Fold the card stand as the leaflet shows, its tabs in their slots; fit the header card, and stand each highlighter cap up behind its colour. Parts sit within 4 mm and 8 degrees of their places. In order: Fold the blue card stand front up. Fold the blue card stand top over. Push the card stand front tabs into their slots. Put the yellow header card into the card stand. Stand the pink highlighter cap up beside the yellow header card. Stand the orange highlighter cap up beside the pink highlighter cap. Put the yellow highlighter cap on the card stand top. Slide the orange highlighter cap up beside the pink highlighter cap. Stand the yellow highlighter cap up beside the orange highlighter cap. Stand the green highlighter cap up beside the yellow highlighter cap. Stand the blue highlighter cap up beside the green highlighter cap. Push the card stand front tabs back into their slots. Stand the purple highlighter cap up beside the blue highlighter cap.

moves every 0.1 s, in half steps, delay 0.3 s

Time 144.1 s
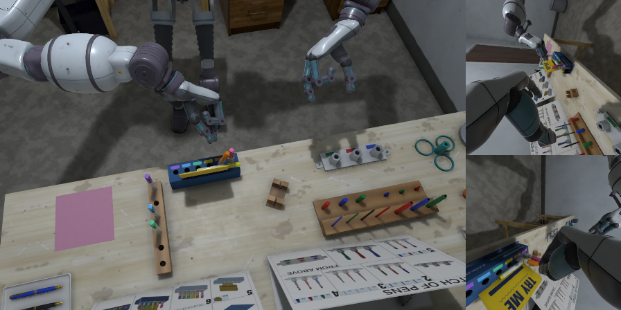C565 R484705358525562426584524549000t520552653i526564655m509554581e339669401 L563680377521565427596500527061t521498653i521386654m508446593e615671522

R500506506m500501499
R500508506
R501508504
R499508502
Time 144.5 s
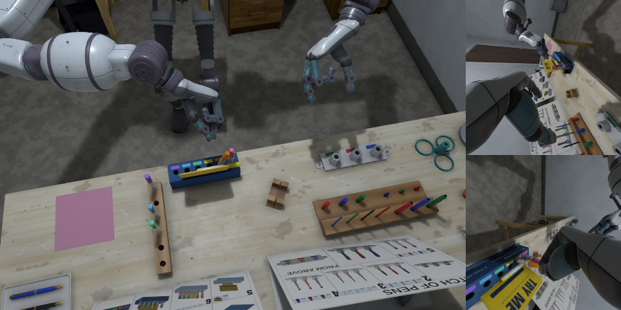C565 R483706359525562426584524549000t520552653i526564655m509556579e338669402 L563680377521565427596500527061t521498653i521386654m508446593e615671522

R501508502
hold
hold
hold
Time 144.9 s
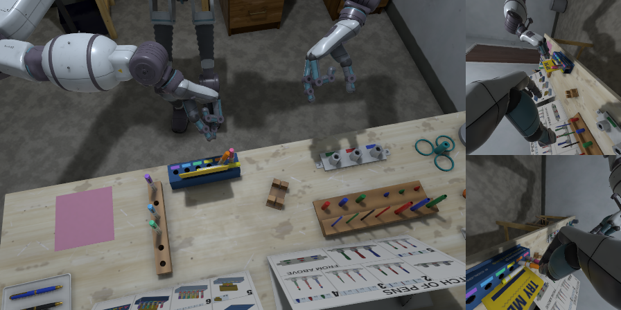C565 R483707360525562426584524549000t520552653i526564655m509556578e338670402 L563680377521565427596500527061t521498653i521386654m508446593e615671522

R505492489515504500500
R513484477530508502500
R517478470539510503500
R516482471535508502500
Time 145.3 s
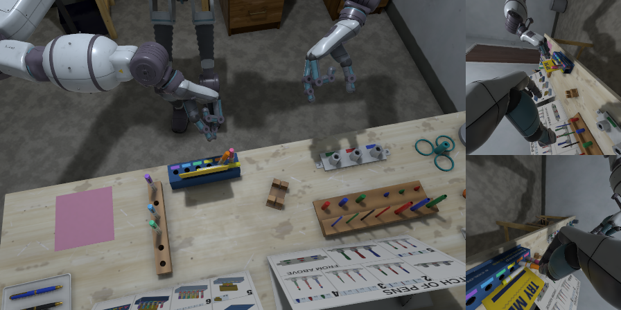C565 R483708360525563426584524549000t520552653i526564655m509556578e338671402 L563680377521565427596500527061t521498653i521386654m508446593e615671522

R511486482523506500500
hold
R500498500
hold
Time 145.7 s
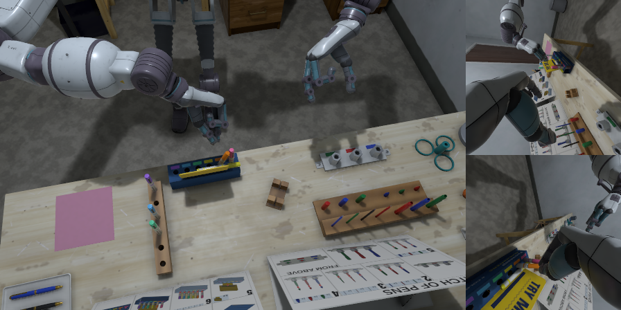C565 R486705356520579442586513549000t520552653i526564655m509556578e345667399 L563680377521565427596500528061t521498653i521386654m508446593e615671522

hold
R500502500
R499506502
R498508506
R498508506
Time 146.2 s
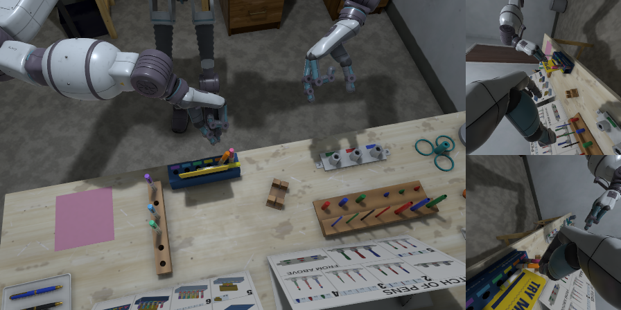C565 R486704355520580443587513548000t520552653i526564655m509556578e346666398 L563680377521565427596500527061t521498653i521386654m508446593e615671522

R500508506
R503508505
R503508505e500498500
R503508503e498494499
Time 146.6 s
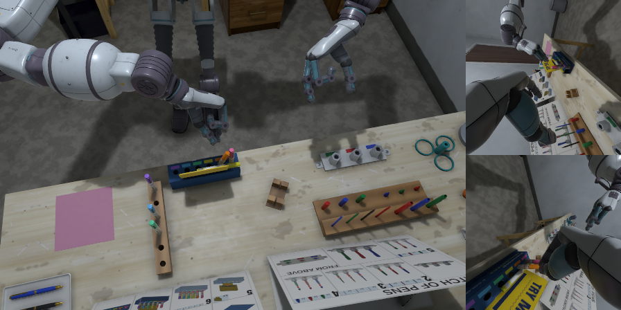C565 R486706356520580443587513548000t520552653i526564655m509556578e346667398 L563680377521565427596500527061t521498653i521386654m508446593e615671522

R501508502
R501508504
R499504502
hold
